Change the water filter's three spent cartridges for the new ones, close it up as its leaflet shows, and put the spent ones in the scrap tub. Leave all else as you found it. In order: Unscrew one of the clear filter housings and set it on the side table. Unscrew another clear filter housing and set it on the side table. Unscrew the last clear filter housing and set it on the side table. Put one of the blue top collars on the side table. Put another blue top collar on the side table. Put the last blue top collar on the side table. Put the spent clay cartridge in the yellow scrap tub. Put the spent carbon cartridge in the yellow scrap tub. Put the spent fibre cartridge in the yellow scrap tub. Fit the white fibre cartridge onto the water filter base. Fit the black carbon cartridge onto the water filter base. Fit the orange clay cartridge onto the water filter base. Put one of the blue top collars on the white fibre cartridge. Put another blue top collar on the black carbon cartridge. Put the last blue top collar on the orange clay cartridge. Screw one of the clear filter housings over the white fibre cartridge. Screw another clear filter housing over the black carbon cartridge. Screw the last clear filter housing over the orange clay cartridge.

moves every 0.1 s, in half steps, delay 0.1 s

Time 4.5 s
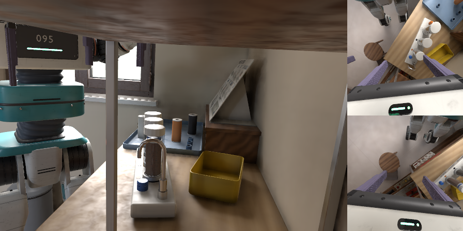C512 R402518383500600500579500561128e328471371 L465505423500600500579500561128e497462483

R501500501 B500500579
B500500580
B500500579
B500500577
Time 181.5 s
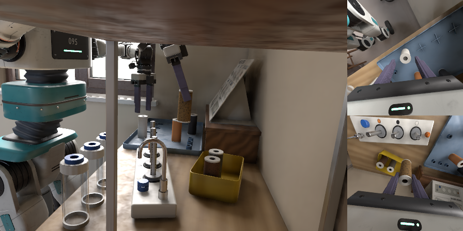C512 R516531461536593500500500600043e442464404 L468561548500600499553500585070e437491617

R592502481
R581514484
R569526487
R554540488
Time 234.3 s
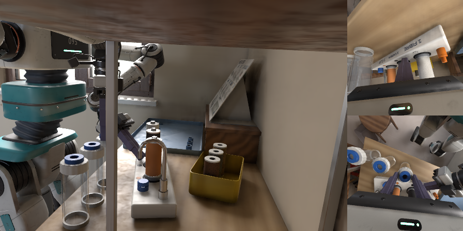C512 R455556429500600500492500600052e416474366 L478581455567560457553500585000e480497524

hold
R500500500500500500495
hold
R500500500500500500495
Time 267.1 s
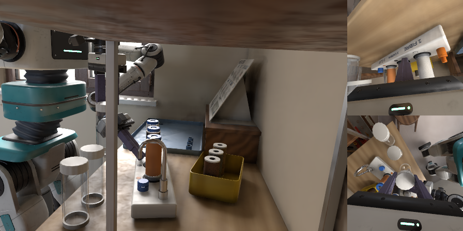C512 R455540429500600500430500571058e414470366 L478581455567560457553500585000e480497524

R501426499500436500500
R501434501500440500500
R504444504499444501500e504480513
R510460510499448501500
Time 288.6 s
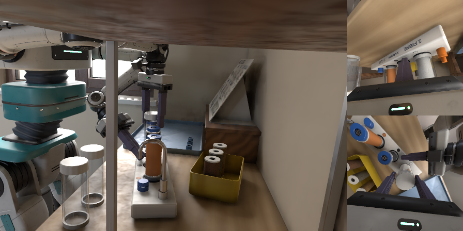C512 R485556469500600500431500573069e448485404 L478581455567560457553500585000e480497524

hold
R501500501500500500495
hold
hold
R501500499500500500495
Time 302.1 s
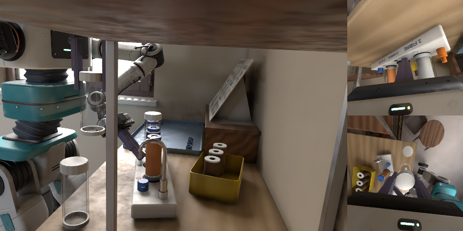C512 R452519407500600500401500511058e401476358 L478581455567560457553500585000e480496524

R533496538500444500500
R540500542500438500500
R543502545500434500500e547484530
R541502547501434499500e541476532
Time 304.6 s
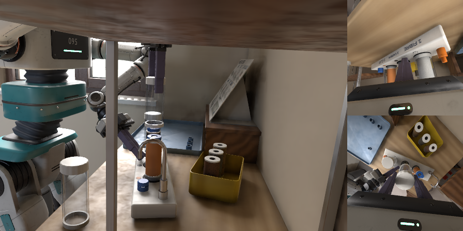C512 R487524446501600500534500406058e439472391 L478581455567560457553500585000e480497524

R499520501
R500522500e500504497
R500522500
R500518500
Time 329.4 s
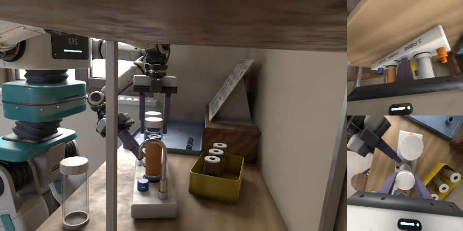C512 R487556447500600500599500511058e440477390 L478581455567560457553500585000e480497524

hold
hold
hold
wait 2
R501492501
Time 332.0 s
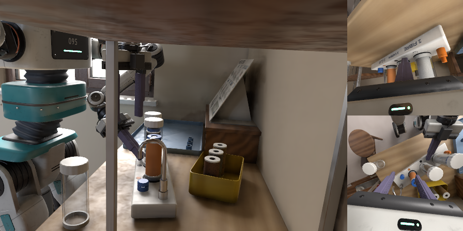C512 R470539419500600501560499580072e417474367 L478581455567560457553500585000e480497524

R472502461499464501500
R470502459500464500500
R472502458500464500500
R473500456499464501500
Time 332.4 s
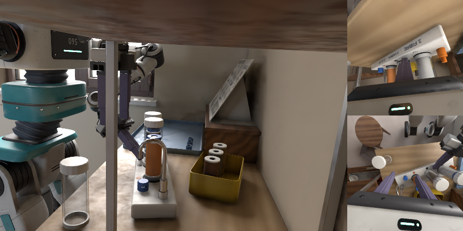C512 R463540410500600501535499593072e408477361 L478581455567560457553500585000e480497524

R473500456499464501500
R473500456500464500500
R474500455500464500500
R476500456499462501500e459504487
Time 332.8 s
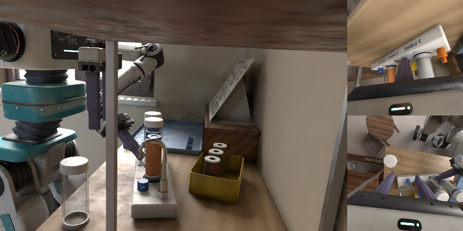C512 R457540400500600501508499600072e398480356 L478581455567560457553500585000e480497524

R476502459499462501500
R476500459500464500500
R474500458500466500500
R477504463499470501500
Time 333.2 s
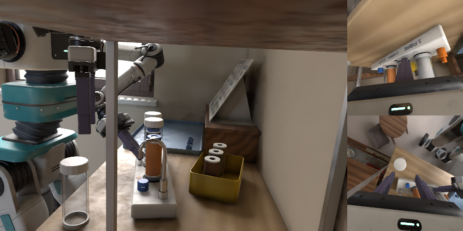C512 R452540391500600501480499598072e389482354 L478581455567560457553500585000e480497524

R481512470499474501500
R487522479499480501500
R490536484500488500500
R494554492500494500500
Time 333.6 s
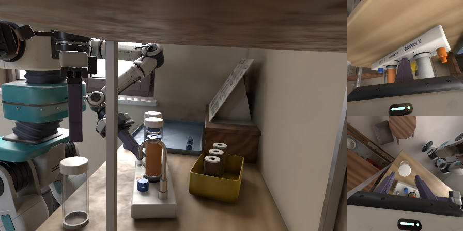C512 R448543385499600500463500593072e382485352 L478581455567560457553500585000e480497524

R497568497500496500500
R500568500
R499562499
R500554497
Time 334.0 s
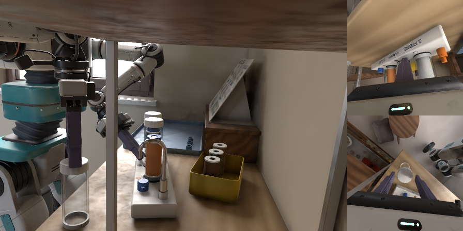C512 R447557385499600500461500592072e380489352 L478581455567560457553500585000e480497524

R501546499
R503534500e504500501
R501522501
R503510500
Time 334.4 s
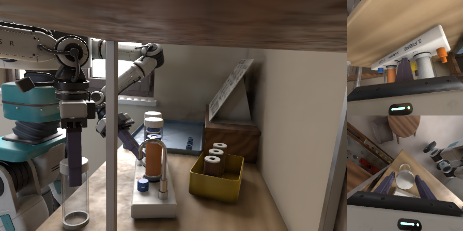C512 R448566384500600500461500592072e381491352 L478581455567560457553500585000e480497524

hold
hold
R500500500
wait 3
R501500501500500500460
R501500501500500500460
R500500500500500500460
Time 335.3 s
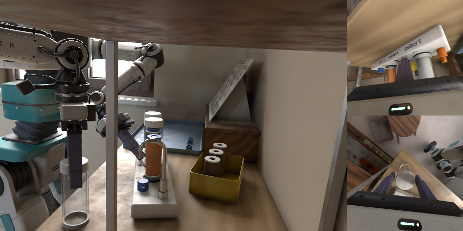C512 R448567385500600500461500592072e381491352 L478581455567560457553500585000e480497524

hold
R500500500500500500460
R500500500500500500490
R500500500500500500490
R500500500500500500490
hold
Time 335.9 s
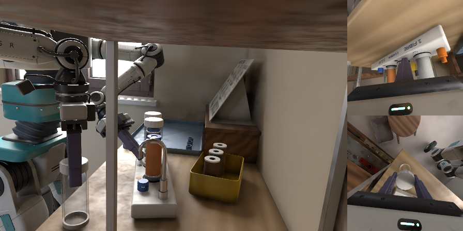C512 R447567385500600500461500592058e380491352 L478581455567560457553500585000e480497524

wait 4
R501492499
R501480499
R501460501500498500500
R501444504500494500500
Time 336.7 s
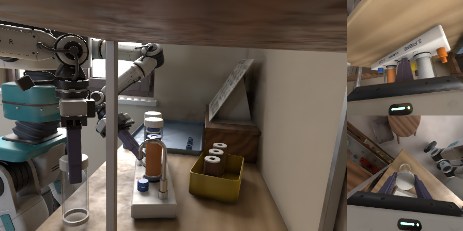C512 R447564384500600500461500592058e380490352 L478581455567560457553500585000e480497524

R506436508499482501500
R510434516499468501500
R513434524500454500500
R514432528500444500500
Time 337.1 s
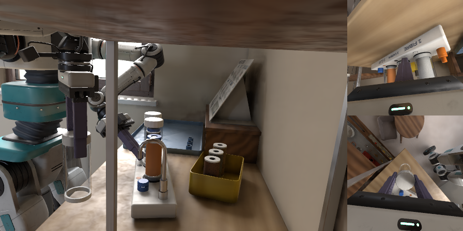C512 R449550387500600499445500583058e382487352 L478581455567560457553500585000e480497524

R514426531500438500500e534468508
R514422531500434500500
R514422531500434500500
R516426532500434500500
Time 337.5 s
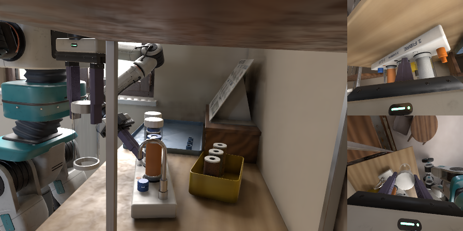C512 R452533394500600500412500548058e389481354 L478581455567560457553500585000e480496524

R519434530500434500500
R521444527500436500500
R527460527500436500500e538476518
R533478530500436500500
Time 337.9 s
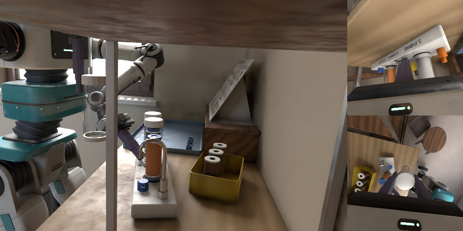C512 R456520400500600500400500501058e398476357 L478581455567560457553500585000e480497524

R537492528500436500500
R541498527500434500500
R541498527500434500500e540494522
R541498527501434499500
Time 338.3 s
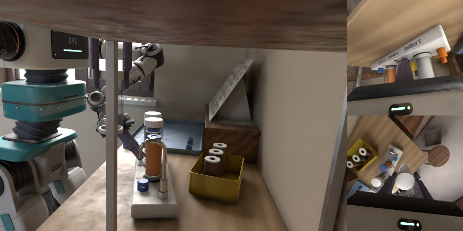C512 R464518406500600500412499453058e408473361 L478581455567560457553500585000e480497524

R541498527501432499500e531482523
R541498527501432499500
R543498528499432499500e535490527
R543500528499432499500
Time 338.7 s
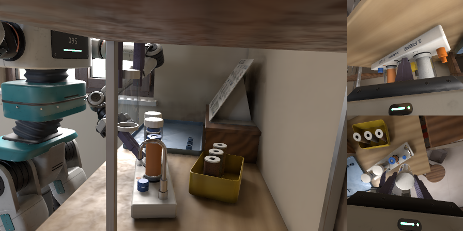C512 R473517412500600500447500415058e416471367 L478581455567560457553500585000e480496524

R543500528500434500500
R541500530501434499500
R540500528501436499500e531500531
R537500525500440500500
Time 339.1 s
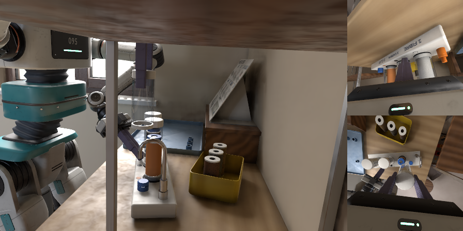C512 R482517419500600500495500400058e425471374 L478581455567560457553500585000e480497524

R530502521500450500500
R523506517500460497500
R516516510500474497500
R510524504500484500500
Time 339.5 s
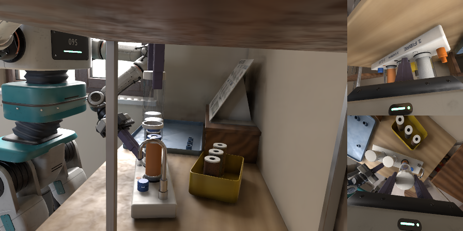C512 R488518423500600500529500404058e430472380 L478581455567560457553500585000e480497524

R506526503
R503522503
R500512500
hold
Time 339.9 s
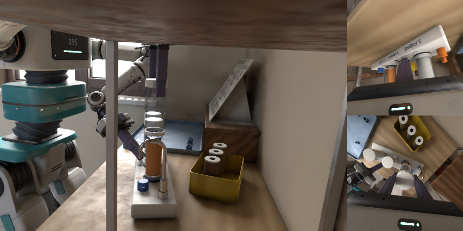C512 R489523424500600500534500406058e431474380 L478581455567560457553500585000e480497524

R500500500
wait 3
R501508501
R501516501e499500496
R501522499
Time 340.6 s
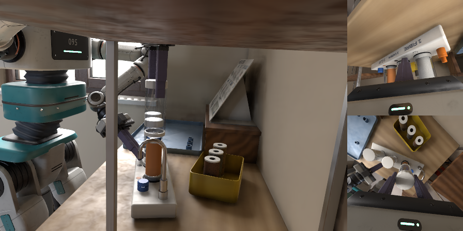C512 R489524424500600500534500406058e431475380 L478581455567560457553500585000e480497524

R501522499
R500522500
R500518500
hold
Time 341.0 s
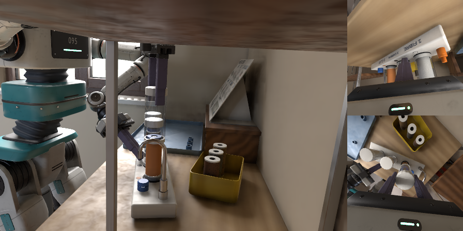C512 R489529424500600500534500406058e431476379 L478581455567560457553500585000e480496524

hold
hold
R501508499
R501518499
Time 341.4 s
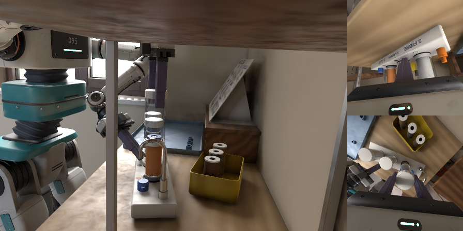C512 R489530424500600500534500406058e431477378 L478581455567560457553500585000e480496524

R500532500
R500544500
R500554500
R500556500
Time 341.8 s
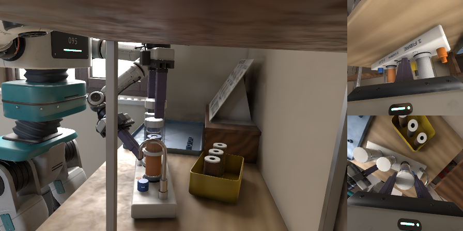C512 R489539424500600500534500406058e431480377 L478581455567560457553500585000e480496524

R500554500e497520494
R500550500
R501538501
R500526500
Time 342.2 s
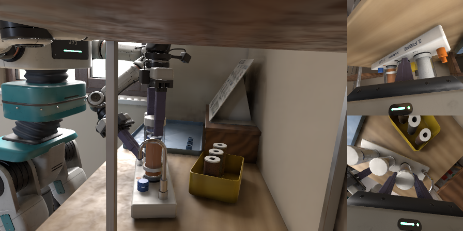C512 R489550424500600500534500406058e431485376 L478581455567560457553500585000e480497524

R500518500
R500514500
R500512500
R500510500
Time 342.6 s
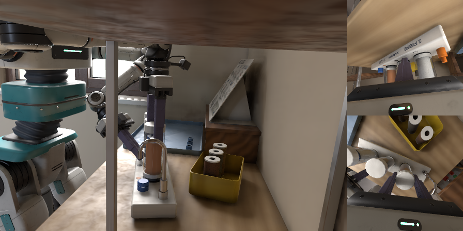C512 R489554424500600500534500406058e431488376 L478581455567560457553500585000e480497524

hold
hold
hold
R501506499500512500500
R501506499500528500500
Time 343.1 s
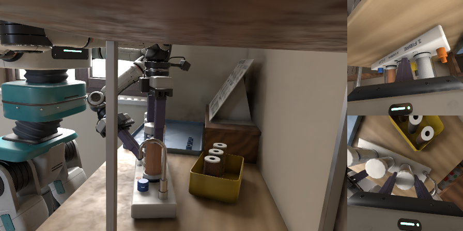C512 R489554424500600500533500405058e431488376 L478581455567560457553500585000e480497524

R501506499500546500500
R499506499500562500500e499496499
R499506499500578500500
R500506500500592500500
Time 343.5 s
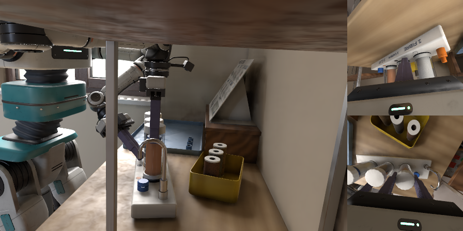C512 R489554424500600500495500400058e431488376 L478581455567560457553500585000e480497524

R501506499500598500500e500498500
R501506499500598500500
R501506499500598500500
R501506499500600500500e499500499
